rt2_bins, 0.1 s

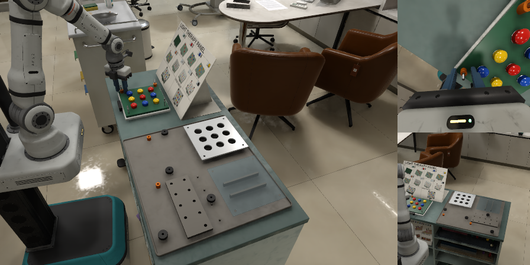R 363 259 42, 0 0 -100, 80 -60 0, 34. Base. Camera 452 -918 781, 18 73 -66, 97 -22 1

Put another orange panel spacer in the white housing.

0 128 128 133 128 128 128 176 128 128 128
